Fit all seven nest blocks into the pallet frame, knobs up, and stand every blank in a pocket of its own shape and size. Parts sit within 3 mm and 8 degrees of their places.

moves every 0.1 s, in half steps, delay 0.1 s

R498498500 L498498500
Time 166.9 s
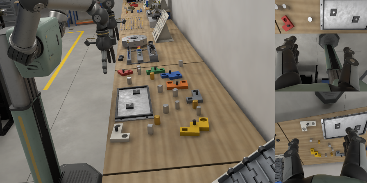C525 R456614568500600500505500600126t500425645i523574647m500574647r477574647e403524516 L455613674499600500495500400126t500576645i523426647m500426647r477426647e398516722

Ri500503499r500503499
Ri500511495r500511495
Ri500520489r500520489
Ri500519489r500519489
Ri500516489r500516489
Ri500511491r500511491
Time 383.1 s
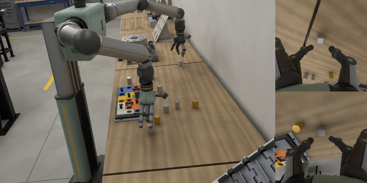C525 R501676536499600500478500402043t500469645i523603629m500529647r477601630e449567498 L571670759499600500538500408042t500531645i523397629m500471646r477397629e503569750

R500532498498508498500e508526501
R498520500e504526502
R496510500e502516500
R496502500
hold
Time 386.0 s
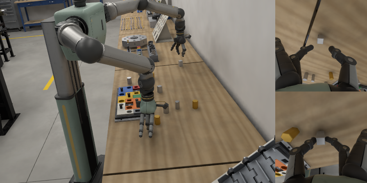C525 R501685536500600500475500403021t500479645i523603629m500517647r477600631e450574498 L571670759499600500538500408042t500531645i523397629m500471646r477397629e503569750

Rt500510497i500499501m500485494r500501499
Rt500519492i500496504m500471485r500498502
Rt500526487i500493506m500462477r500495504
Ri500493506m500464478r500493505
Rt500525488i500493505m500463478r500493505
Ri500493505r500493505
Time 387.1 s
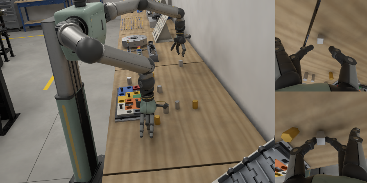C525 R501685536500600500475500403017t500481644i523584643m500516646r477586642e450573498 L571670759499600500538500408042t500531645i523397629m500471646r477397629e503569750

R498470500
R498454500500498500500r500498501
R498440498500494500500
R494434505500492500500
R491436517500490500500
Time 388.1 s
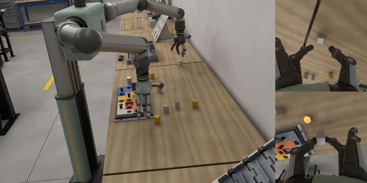C525 R496665550500600500487500401017t500481644i523583644m500516646r477581644e452565500 L571671759499600500538500408042t500531645i523397629m500471646r477397629e503569750

R478502572500490500500
R476502570502492500500
R472500571502490500500
R470502573500490500500e556498539
R474504575500490500500e563498549
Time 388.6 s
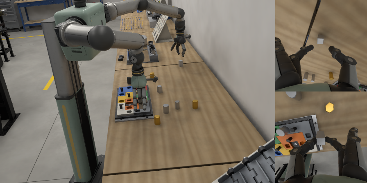C525 R490665570500600500496500400017t500481644i523583644m500516646r477581644e466565509 L571670759499600500538500408042t500531645i523397629m500471646r477397629e503570750

R480516564502490500500
R486536543502492500500
R488546521500494500500
R493542507500496500500
R496532498
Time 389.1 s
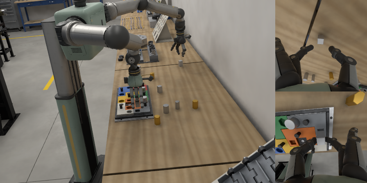C525 R486673583500600500504500400017t500481644i523583644m500516646r477581644e476571517 L571671759499600500538500408042t500531645i523397629m500471646r477397629e503569750

R496520496
R496508498
hold
hold
R498498498
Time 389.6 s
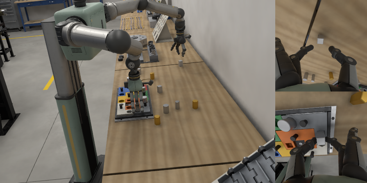C525 R486677583500600500504500400017t500481644i523583644m500516646r477581644e476573517 L571671759499600500538500408042t500531645i523397629m500471646r477397629e503569750

hold
R498498498498500500500
R496498500496498498500
R496500500496498498500
R496502498
R498506498
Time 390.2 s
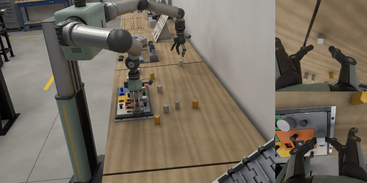C525 R486678583500600497505497400017t500481644i523583644m500516646r477581644e478573519 L571671759499600500538500408042t500531645i523397629m500471646r477397629e503569750

R496508500
R496508500
R496508500500500500500
R498508498
R498508498
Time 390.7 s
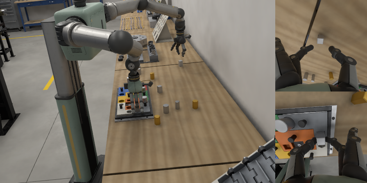C525 R485680583500600497505497400017t500481644i523583644m500516646r477581644e478575520 L571670759499600500538500408042t500531645i523397629m500471646r477397629e503569750

hold
hold
hold
R498500498
R498502500
R498504500
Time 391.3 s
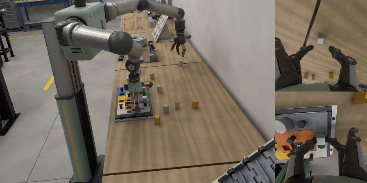C525 R485681583500600497505497400017t500481644i523583644m500516646r477581644e478576520 L571670759499600500538500408042t500531645i523397629m500471646r477397629e503569750

R498504500
R498498498
hold
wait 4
R496500500t500522490i500505497m500465480r500499500
Rt500510496i500502499m500483493
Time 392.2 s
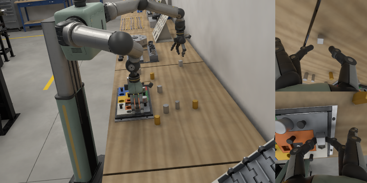C525 R485681583500600497505497400017t500481644i523583644m500516646r477581644e478576520 L571670759499600500538500408042t500531645i523397629m500471646r477397629e503569750

Rt500499500i500499500m500499500r500501500
Ri500499501m500501500r500501500
hold
Rt500499500
Rt500498500i500503498m500502500r500504498
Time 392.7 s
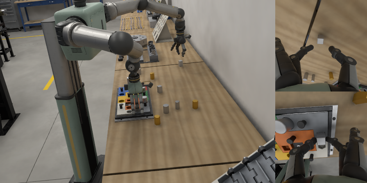C525 R485681583500600497505497400022t500479644i523584643m500519647r477581644e478576520 L571671759499600500538500408042t500531645i523397629m500471646r477397629e503569750

Rt500493500i500506496m500506499r500507496
Rt500490500i500511493m500511499r500510493
Rt500489501i500513491m500510500r500510494
Rt500494500r500511492
Rt500497500i500507494r500511492
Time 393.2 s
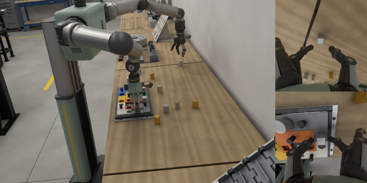C525 R485681583500600497505497400043t500469645i523597634m500530646r477594636e478576520 L571670759499600500538500408042t500531645i523397629m500471646r477397629e503569750

Rt500499500
Ri500504496r500505496
R498498498
R498494498i500503498
R496490498i500505496
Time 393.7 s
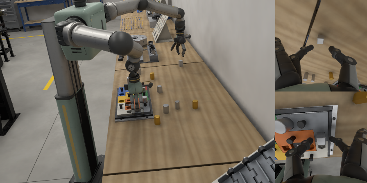C525 R485681583500600497505497400045t500468645i523598633m500530647r477603629e478576520 L571670759499600500538500408042t500531645i523397629m500471646r477397629e503569750

R496478500i500504496
R498464500i500503497
R510454501
R528448500i500504496
R554460499500502500500
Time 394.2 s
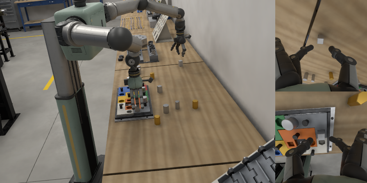C525 R488671583500600497505497400045t500468645i523600632m500530647r477603629e478569519 L571670759499600500538500408042t500531645i523397629m500471646r477397629e503569750

R578480501
R589494504500504502500
R587498506
R585500507502502500500e525496534
R591500506502504498500e528496540
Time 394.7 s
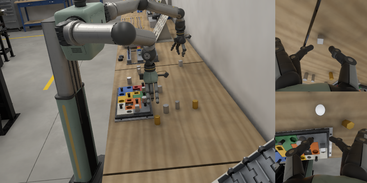C525 R511669585499600498502498400045t500468645i523600632m500530647r477603629e483567526 L571671759499600500538500408042t500531645i523397629m500471646r477397629e503569750

R595500504
R595500504500504498500
R591498504
R589494506502504498500
R589494504
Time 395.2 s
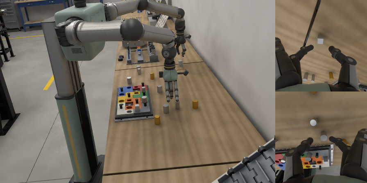C525 R537669587499600498498498400045t500468645i523600632m500530647r477603629e491567539 L571671759499600500538500408042t500531645i523397629m500471646r477397629e502569750

R589496502502502498500
R591498502500504498500
R591500504500504498500
R575516505
R553536503500504498500
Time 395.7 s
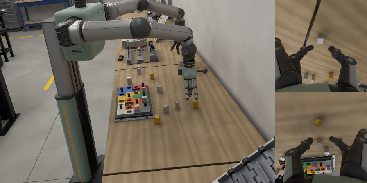C525 R562670588499600499496499400045t500468645i523600632m500530647r477603629e498572560 L571671759499600500538500408042t500531645i523397629m500471646r477397629e502569751

R528548502
R508546501
R496534498
R494520497
R496508496
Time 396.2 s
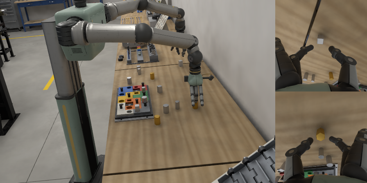C525 R566681589500600499494499400045t500468645i523600632m500530647r477603629e499580569 L571670759499600500538500408042t500531645i523397629m500471646r477397629e502569751

R496502498
hold
hold
R494498499502500500500
hold
hold
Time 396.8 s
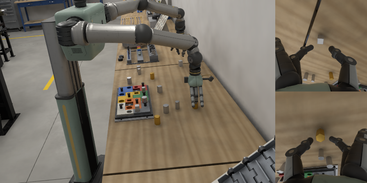C525 R566681589500600500494500400045t500468645i523600632m500530647r477603629e499580568 L571671759499600500538500408042t500531645i523397629m500471646r477397629e502569751

R496502498500502500500
R496508500502504498500
R496512502
R496512498
R496512500
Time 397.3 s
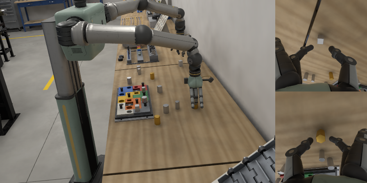C525 R566683589500600501493501400045t500468645i523600632m500530647r477603629e499582568 L571671759499600500538500408042t500531645i523397629m500471646r477397629e502569751

R496510500
R494506501
hold
R496498496
hold
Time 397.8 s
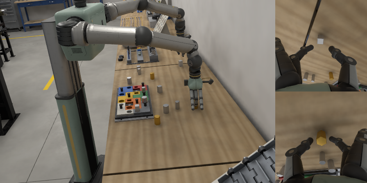C525 R566685589500600501493501400045t500468645i523600632m500530647r477603629e499584569 L571671759499600500538500408042t500531645i523397629m500471646r477397629e502569751

hold
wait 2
R494498499
R492498499
hold
hold
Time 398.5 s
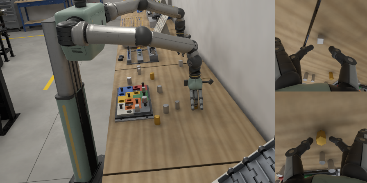C525 R566685589501600501493501400045t500468645i523600632m500530647r477603629e499583569 L571670759499600500538500408042t500531645i523397629m500471646r477397629e502569751

hold
R496498496498502502500
R497498494
hold
hold
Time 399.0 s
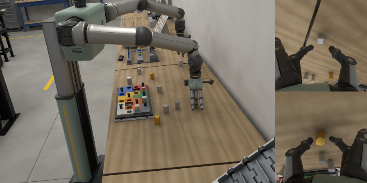C525 R566685589500600500492500400045t500468645i523600632m500530647r477603629e499584571 L571671759499600500538500408042t500531645i523397629m500471646r477397629e502569751

hold
Rt500503500i500503497m500497500
Rt500505500m500495500
Rm500495500
Rt500505500m500495500
Rt500505500m500495500
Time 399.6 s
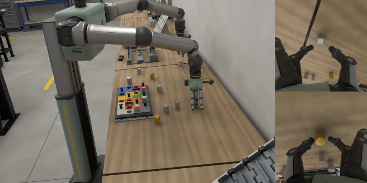C525 R566685589500600500492500400035t500473645i523599632m500525646r477603629e499584571 L571671759499600500538500408042t500531645i523397629m500471646r477397629e502569751

Rt500505500m500495500
Rt500505500m500495500
Rt500505500m500495500
Rt500499500m500495500
Rt500501500m500499500
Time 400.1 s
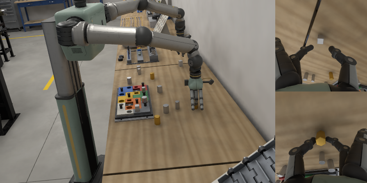C525 R566685589500600500492500400025t500477645i523599632m500519647r477603629e499584571 L571671759499600500538500408042t500531645i523397629m500471646r477397629e502569751

Rt500510496i500502498m500485494r500498501
Rt500521492i500499501m500472486r500496504
Rt500527488i500496503m500464480r500493506
Ri500495504r500493505
Ri500494504m500464480r500493505
Ri500494504r500494504
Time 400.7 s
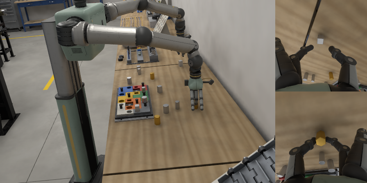C525 R566686589500600500492500400021t500479644i523594636m500517646r477594637e499584571 L571671759499600500538500408042t500531645i523397629m500471646r477397629e502569751

Ri500495503r500493504
Ri500494504r500493504
Ri500494504r500493504
R494494499i500495503r500494503
R494492499i500498501r500495503
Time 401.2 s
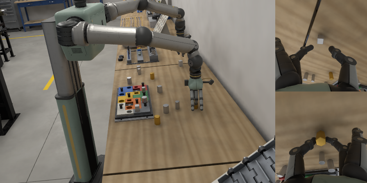C525 R566686589500600500492500400021t500479644i523585642m500517646r477584642e499584571 L571671759499600500538500408042t500531645i523397629m500471646r477397629e502569751

R494486499
R494478499i500499500r500497501
R494470499r500499500
R494462499500498500500i500498501r500499500
R494452499500494500500i500497501r500499500
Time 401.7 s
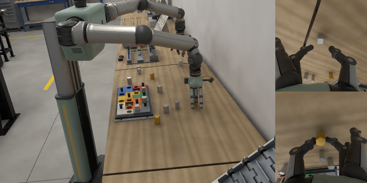C525 R566681589500600500492500400021t500479644i523583643m500517646r477579645e499580568 L571671759499600500538500408042t500531645i523397629m500471646r477397629e502569751

R494444499500486500500
R488440499500480500500
R478440502500478500500i500498501
R463452509500476500500
R447472517500474500500
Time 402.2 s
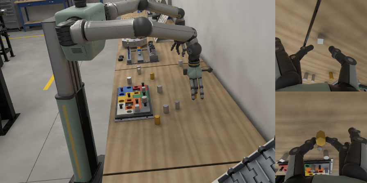C525 R563666590500600499508499400021t500479644i523579645m500517646r477578645e498568560 L571671759499600500538500408042t500531645i523397629m500471646r477397629e502569751

R436488524502474500500
R432494524502474500500
R430496524500474502500
R430498524500474502500
R432500526500474500500
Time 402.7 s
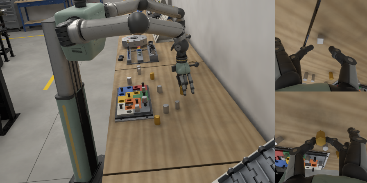C525 R546664596500600499532499405020t500479644i523578645m500517646r477578645e495563550 L571670759499600500538500408042t500531645i523397629m500471646r477397629e502569750

R430498528500474500500
R432496526500474500500
R434498526500474500500
R434500526502474502500
R432498524502474502500
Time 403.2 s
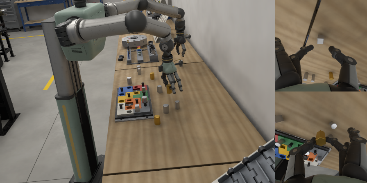C525 R528665604501600499555499416020t500479644i523578645m500517646r477578645e493561546 L571670759499600500538500408042t500531645i523397629m500471646r477397629e502569750

R434498524500476500500
R434498526500474500500
R434498528500474500500
R436498524500474502500
R434500524500474502500
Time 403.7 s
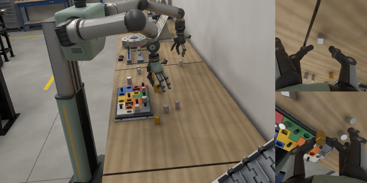C525 R511665611501600500573499432020t500479644i523578645m500517646r477578645e493560547 L571670759499600500538500408042t500531645i523397629m500471646r477397629e502569750

R436500526500474500500
R444510523500476500500
R457524518500478500500
R475534510500482500500
R490536501502490500500e505520512
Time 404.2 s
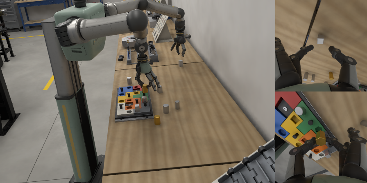C525 R497669617501600500587499450020t500479644i523578645m500517646r477578645e496563553 L571670759499600500538500408042t500531645i523397629m500471646r477397629e502569750

R498530496502496500500
R498522496500498500500
R496516498
R496510500
hold
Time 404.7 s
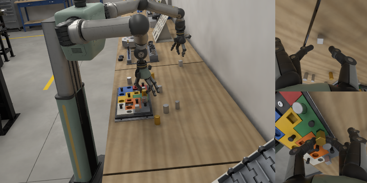C525 R496677617501600500589499454020t500479644i523578645m500517646r477578645e496567554 L571671759499600500538500408042t500531645i523397629m500471646r477397629e502569750

R500498498
hold
hold
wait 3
R498498498
R500498498
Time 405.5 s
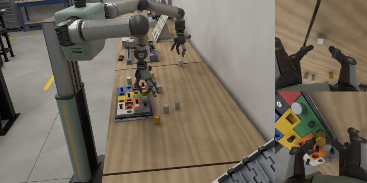C525 R497677617501600500589499453020t500479644i523578645m500517646r477578645e496567554 L571671759499600500538500408042t500531645i523397629m500471646r477397629e502569750

hold
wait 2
R496498500
R494500501500502500500
R494502499
R494502499
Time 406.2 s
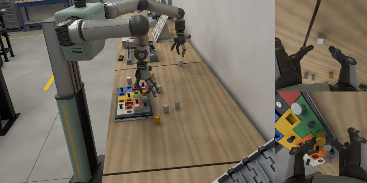C525 R497677617500600500588500453020t500479644i523578645m500517646r477578645e496568554 L571671759499600500538500408042t500531645i523397629m500471646r477397629e502569750

R496504498
R498506498
R498506498
R498508500
R498508500
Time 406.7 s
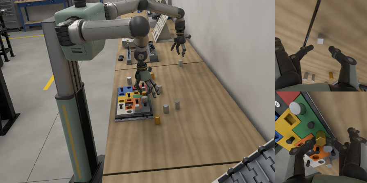C525 R496679617500600500588500453020t500479644i523578645m500517646r477578645e497569554 L571670759499600500538500408042t500531645i523397629m500471646r477397629e502569750

R496508500
R496508500
R498508498
R498504498
R498496498
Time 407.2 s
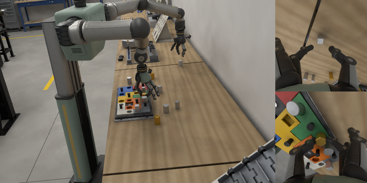C525 R496682617501600500588499453020t500480644i523578645m500517646r477578645e497571555 L571670759499600500538500408042t500531645i523397629m500471646r477397629e502569750

hold
hold
hold
hold
hold
R498500500t500515494m500477490
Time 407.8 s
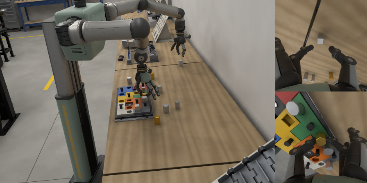C525 R496682617501600500588499453020t500480644i523578645m500518646r477578645e497571555 L571670759499600500538500408042t500531645i523397629m500471646r477397629e502569750

Rt500503499m500496499
Rt500499500m500500501
Rm500501500
Rt500499500
Rm500500499
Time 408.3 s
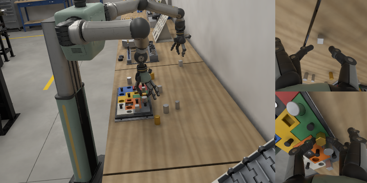C525 R496682617500600500588499453026t500477644i523578645m500520646r477578645e497571555 L571671759499600500538500408042t500531645i523397629m500471646r477397629e502569750

Rt500496500m500503500
Rt500491500i500511494m500509500r500511494
Rt500489500i500516491m500511500r500517491
R496498498t500494500i500516490m500507500r500515491
Ri500513491r500512491
Ri500510493r500509493
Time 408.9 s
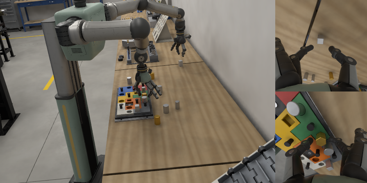C525 R496682617500600500588500453044t500468645i523596635m500530646r477595635e497571555 L571671759499600500538500408042t500531645i523397629m500471646r477397629e502569750

hold
Ri500503497r500504497
R498498498i500502498
R498496498i500503497r500501499
R498492498
R498488498
